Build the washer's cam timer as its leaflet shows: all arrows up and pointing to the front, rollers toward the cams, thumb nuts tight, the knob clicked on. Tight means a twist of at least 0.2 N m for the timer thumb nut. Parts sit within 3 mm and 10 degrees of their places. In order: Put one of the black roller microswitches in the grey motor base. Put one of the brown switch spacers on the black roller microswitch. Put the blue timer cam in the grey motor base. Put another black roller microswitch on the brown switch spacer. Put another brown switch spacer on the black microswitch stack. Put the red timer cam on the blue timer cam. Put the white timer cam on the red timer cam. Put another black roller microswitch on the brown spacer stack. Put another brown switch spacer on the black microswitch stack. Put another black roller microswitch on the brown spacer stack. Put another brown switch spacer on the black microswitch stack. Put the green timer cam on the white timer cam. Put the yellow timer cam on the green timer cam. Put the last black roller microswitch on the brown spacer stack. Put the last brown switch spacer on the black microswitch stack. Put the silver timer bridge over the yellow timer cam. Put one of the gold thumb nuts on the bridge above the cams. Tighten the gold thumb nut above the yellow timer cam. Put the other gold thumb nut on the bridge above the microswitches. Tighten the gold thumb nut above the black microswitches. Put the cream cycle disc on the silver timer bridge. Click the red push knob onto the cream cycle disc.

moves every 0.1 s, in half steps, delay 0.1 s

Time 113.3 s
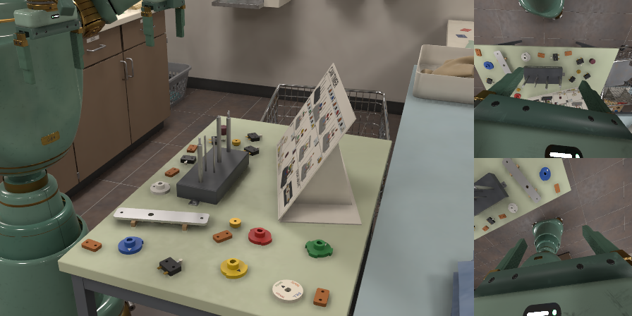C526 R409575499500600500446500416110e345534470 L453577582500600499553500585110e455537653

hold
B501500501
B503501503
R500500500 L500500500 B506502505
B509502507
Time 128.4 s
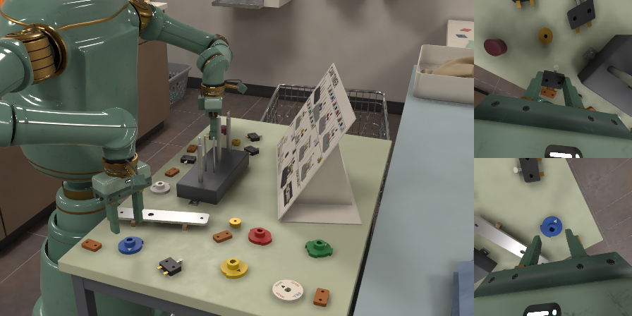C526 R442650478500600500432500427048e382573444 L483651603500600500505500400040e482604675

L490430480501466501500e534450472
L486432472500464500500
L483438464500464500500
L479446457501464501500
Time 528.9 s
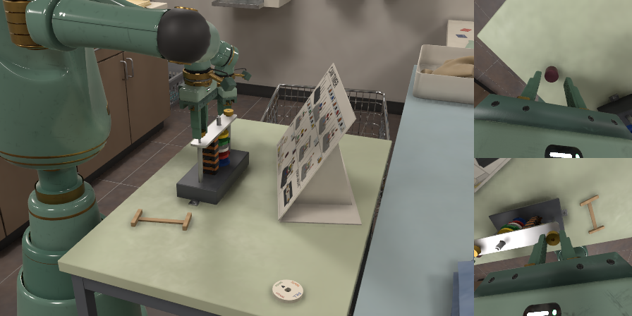C526 R477623534500600501465500406026e477547464 L490655632500600500536500407046e426582664

R499502499
hold
R500504500
R500506500
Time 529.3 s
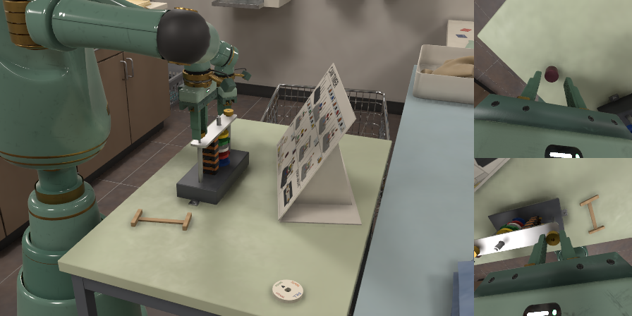C526 R477623534500600501465501406026e477547464 L489655632500600500536500407046e426582664

R500506500
R501504499
R501504499
hold
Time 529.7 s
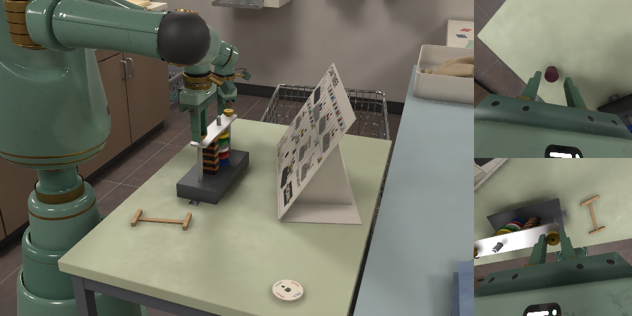C526 R477624534500600501465500406026e477548464 L489655632500600500536500407046e426582664

R500500500
R501498499
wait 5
R501500499499500499500
hold
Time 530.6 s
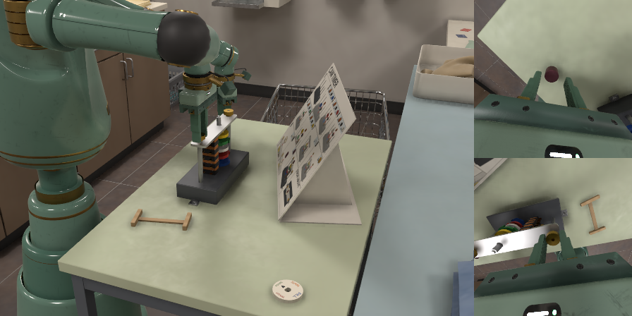C526 R477625534500600501465500406026e477548464 L490655633500600500536500407046e426582664

R500502500
hold
hold
R501502501
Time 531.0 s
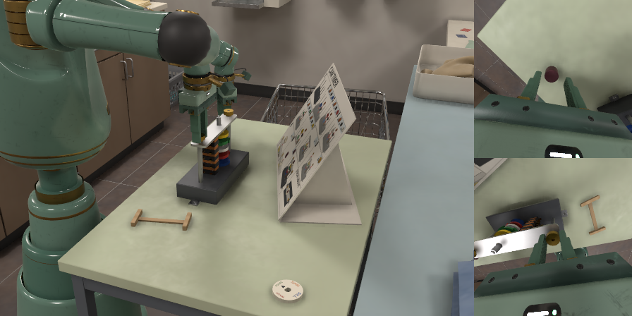C526 R477625534500600500465500406026e477548464 L490655632500600500536500407046e426582664

hold
R500498500
hold
hold
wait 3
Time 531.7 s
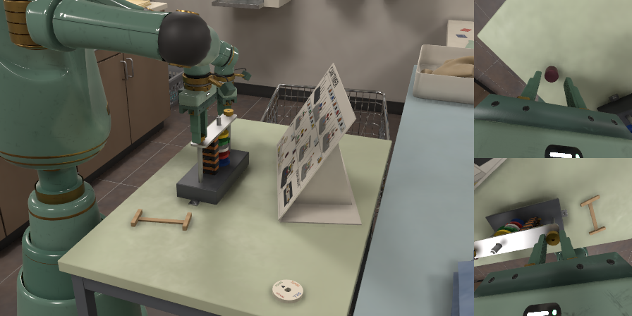C526 R477625534500600500465500406026e477548464 L490655632500600500536500407046e426582664

R501500501500504500500
R503500500500522500500
R503502500499542499500
R503502500499566499500
R501502501500586500500
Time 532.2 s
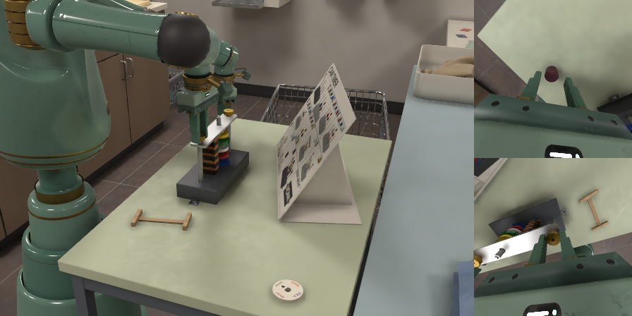C526 R477625534500600500450500413026e477549464 L489655632500600500536500407046e426582664

R501500501500600500500
R501500501500606500500
R501500501500608500500
R501502501500608500500
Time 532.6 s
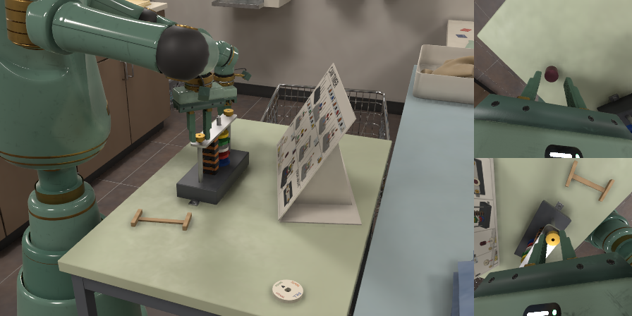C526 R477625534500600499406499466026e476554463 L489655632500600500536500407046e426582664

R501500501500608500500
R501500501500606500500
R501500501500608500500
R501502501500608500500
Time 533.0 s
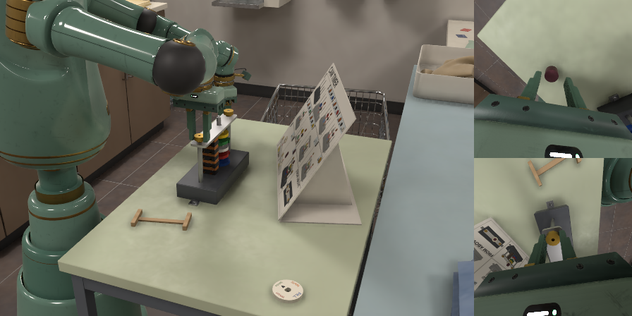C526 R477625533499600500410499544026e475560462 L489655632500600500536500407046e426582664

R501500501500608500500
R501500501500610500500
R501500501500610500500
R501502501499608499500
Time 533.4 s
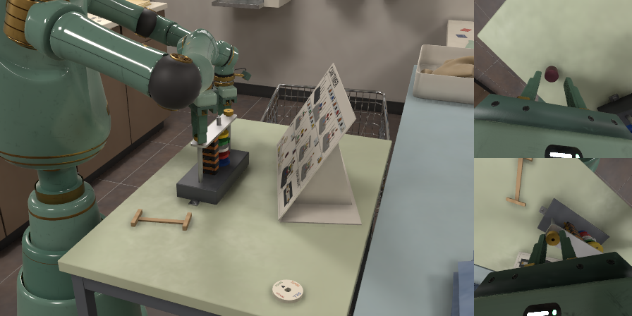C526 R477625533499600500469500595026e473567461 L490655632500600500536500407046e426582664

R501500501499608499500
R501500501501608499500
R501500501501608499500
R503500500500608500500
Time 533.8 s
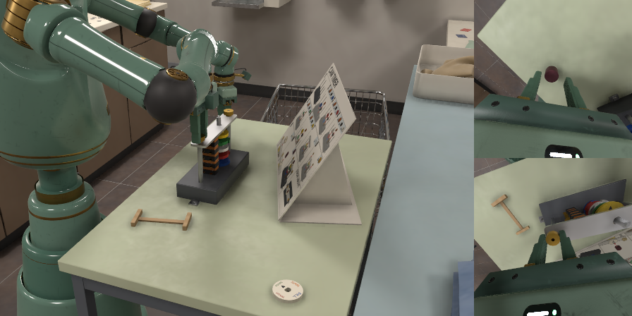C526 R477625534500600500547500588026e470573461 L490655632500600500536500407046e426582664

R503500500500608500500
R503502500500606500500
R503500500500602500500
R503500500500594500500
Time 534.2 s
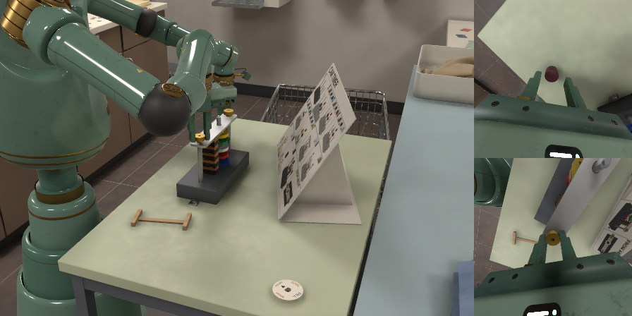C526 R477625534500600500596500528026e467580462 L489655632500600500536500407046e426582664

R503500500500578500500
R503502500500562500500
R503502500500536500500
hold
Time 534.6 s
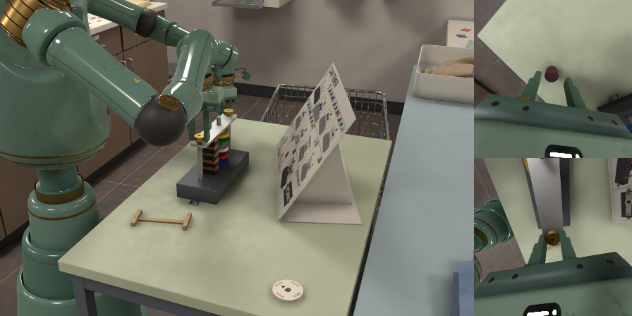C526 R477625534500600500595500470026e465585463 L489655632500600500536500407046e426582664

hold
R500500500
hold
hold
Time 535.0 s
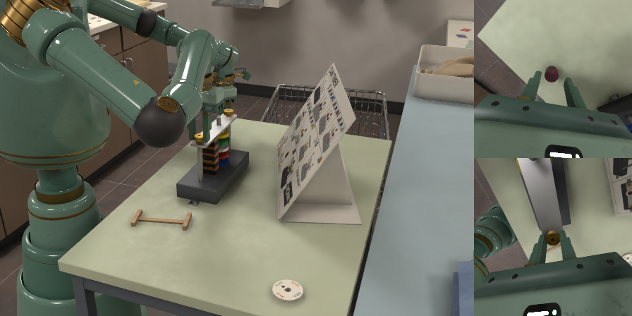C526 R477625534500600500594500465026e465585464 L489655632500600500536500407046e426582664

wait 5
R500500500500500500514
R500500500500500500510
hold
hold
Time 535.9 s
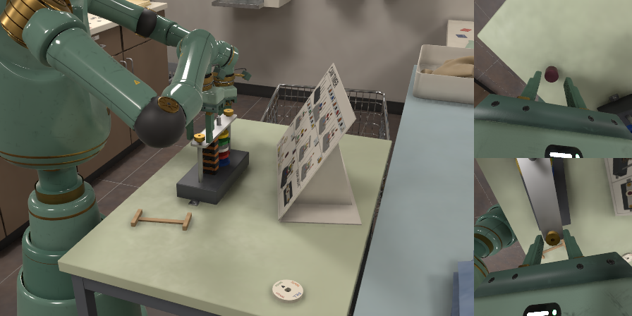C526 R477625534500600500594500465035e465585464 L490655632500600500536500407046e426582664

R497498500
R500500500500486500500e506488497
R503500500499466499500e514470492
R501500501500442500500e523452490
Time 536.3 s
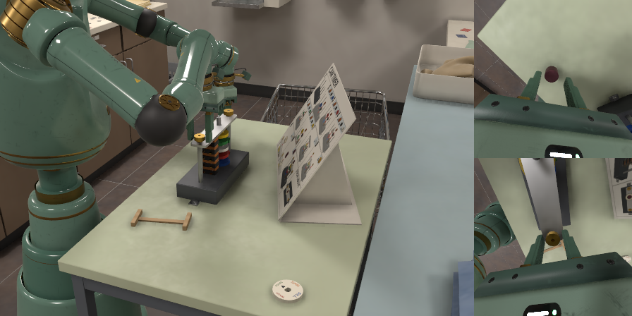C526 R477626534500600500596500472036e466584463 L490655632500600500536500407046e426582664

R500500500500422500500e523446490
R499498499500408500500e517456492
R499498499500400500500e512464495
R499498501501396501500
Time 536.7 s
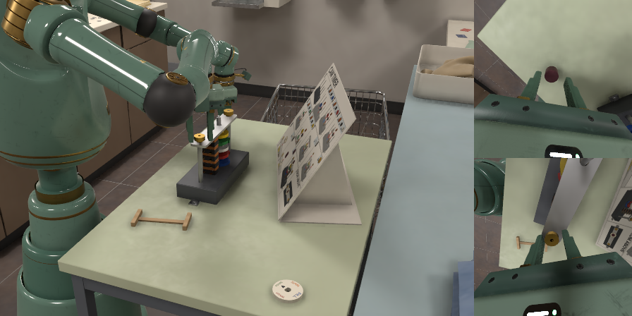C526 R477626534500600500595500532036e470574462 L490655632500600500536500407046e426582664

R499498501501396501500
R499500499500398500500
R499500499500396500500
R499498499500396500500
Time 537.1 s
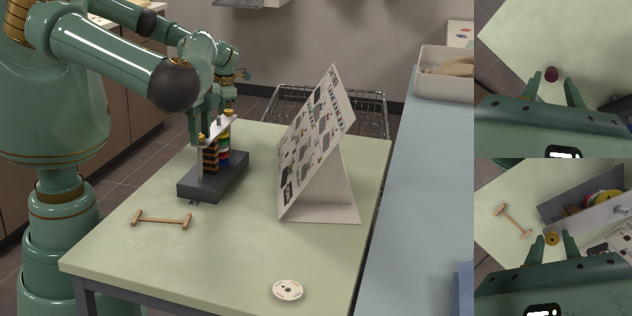C526 R477626534500600500544500590036e472567462 L490655632500600500536500407046e426582663

R500498500500396500500
R500500500500398500500
R500500500501396501500
R500498500501396501500
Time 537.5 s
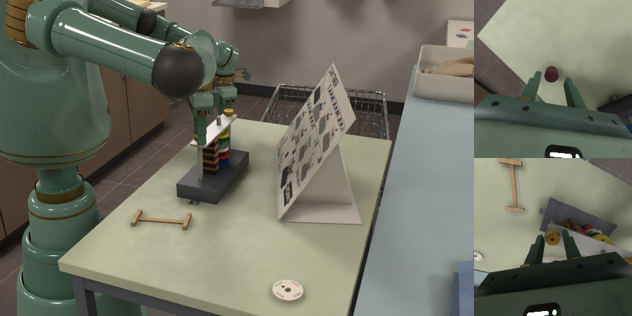C526 R478626534500600500468500595036e474561462 L490655632500600500536500407046e426582663

R500498500500396500500
R499498499500396500500
R499498499500396500500
R500498500501396499500
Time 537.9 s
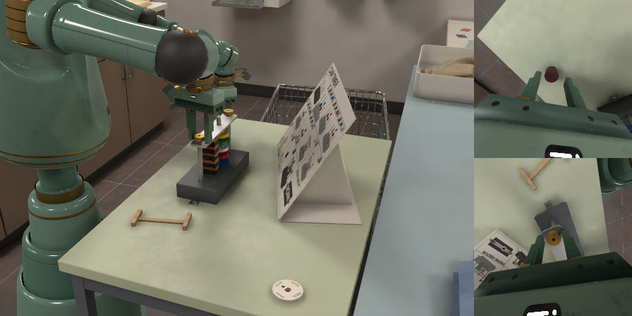C526 R478626533499600499411500545036e476555463 L490655632500600500536500407046e426582663

R499498501500396500500
R499498499500396500500
R499498499501394501500
R500498500500396500500
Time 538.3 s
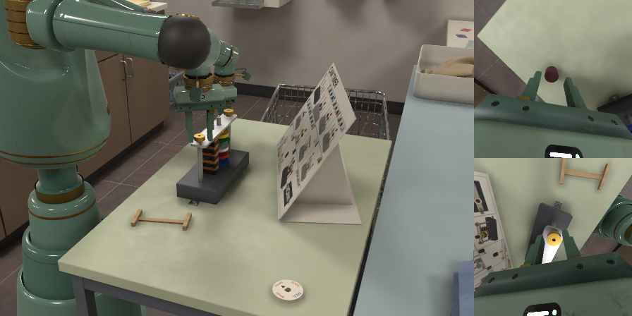C526 R478626533500600500405500468036e477550464 L490655633500600500536500407046e426582663

R500500500500396500500
R499500501500398500500
R499500501500396500500
R500498500500396500500
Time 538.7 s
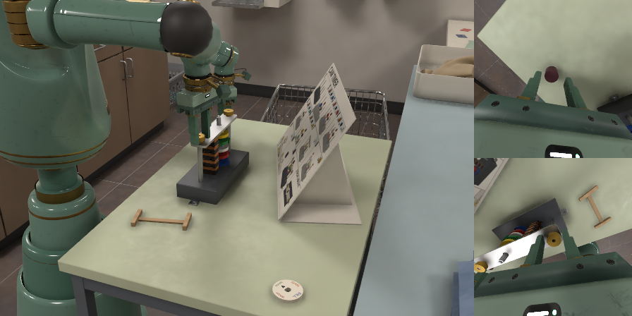C526 R478626534500600500456500410036e478544466 L490655632500600500536500407046e426582663

R500498500500396500500
R497498500500400500500
R497498500500406500500
R500498500500420500500
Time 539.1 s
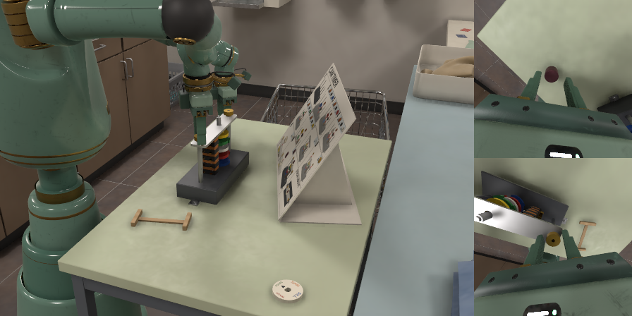C526 R477626534500600500530500405036e478539468 L490655632500600500536500407046e426582663

R501500499499442499500
R499500499497466500500
R499498499500486500500
hold
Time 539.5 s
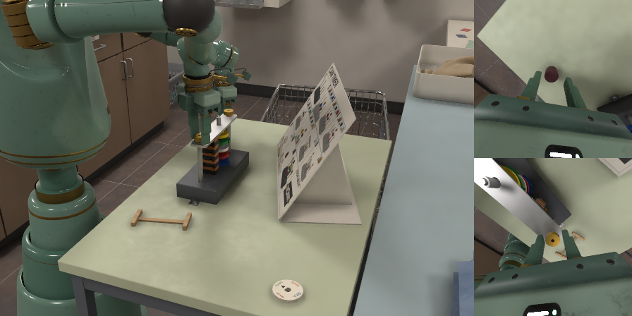C526 R477626534501600500563499423036e479536470 L490655632500600500536500407046e426582663

R500500500500500500465
hold
hold
hold
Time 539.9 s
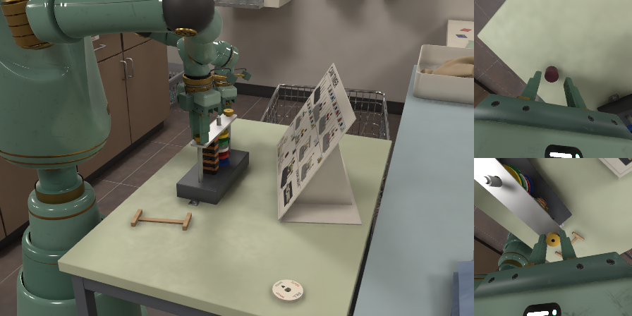C526 R477626534500600500564500423026e479536470 L489655633500600500536500407046e426582663

hold
hold
R500500497500506500500
R500500497500524500500
R500502497500546500500
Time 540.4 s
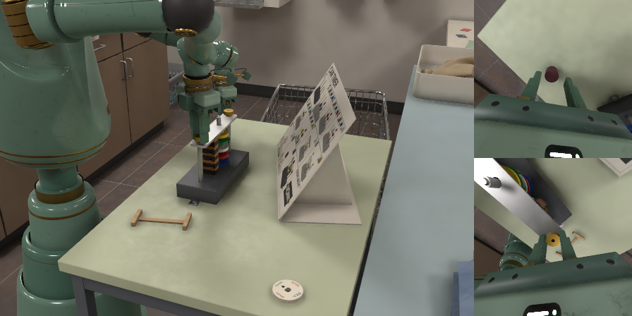C526 R477626534500600500561500421026e478536470 L489655633500600500536500407046e426582663

R500502497500570500500
R501502499500588500500
R500502500500598500500
R500502500500604500500
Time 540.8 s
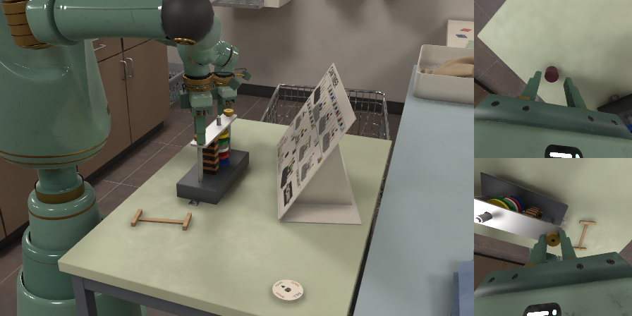C526 R477626534500600500510500401026e478539468 L490655632500600500536500407046e426582663

R500500500500606500500
R500500500500606500500
R500502500500606500500
R500502500500604500500
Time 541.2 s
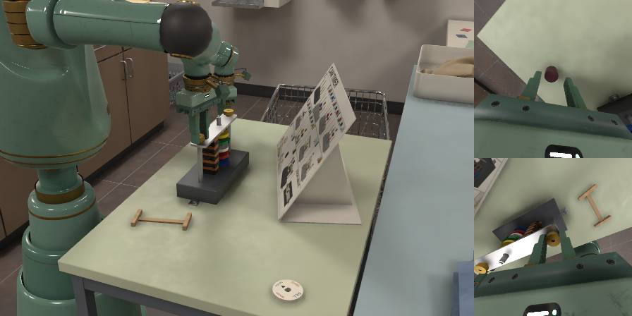C526 R477626533500600500437500422026e478545466 L490655632500600500536500407046e426582663

R500500500500606500500
R501500501500604500500
R501500501500606500500
R501502501500606500500
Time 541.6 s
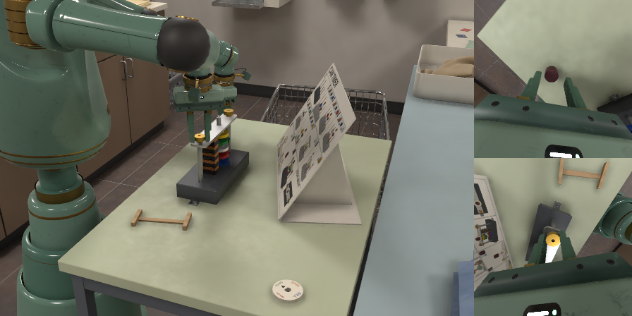C526 R477626533500600499401500490026e477550464 L489655632500600500536500407046e426582663

R501502501500604500500
R503500503500604500500
R503500503500604500500
R504500502501604499500
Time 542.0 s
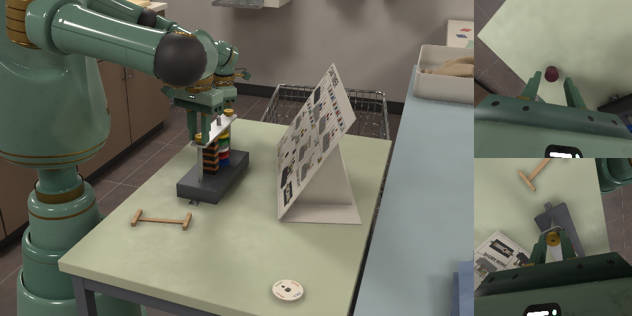C526 R477626533499600499422500563026e475556463 L489655632500600500536500407046e426582663

R504502502501604499500
R504500502501606499500
R504500502500606497500
R504500502499606499500
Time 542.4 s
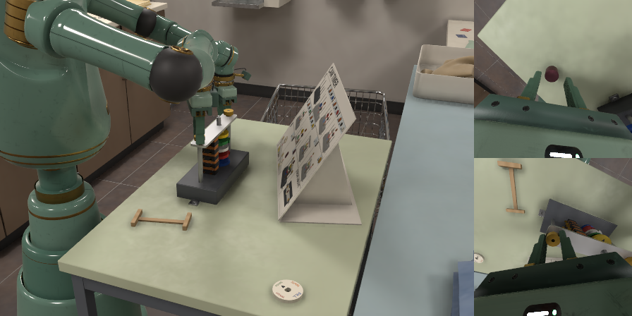C526 R477626533499600500489500599026e474563461 L489655632500600500536500407046e426582663

R506502500500606500500
R504502499500604500500
R504500499499604499500
R504500499499604499500
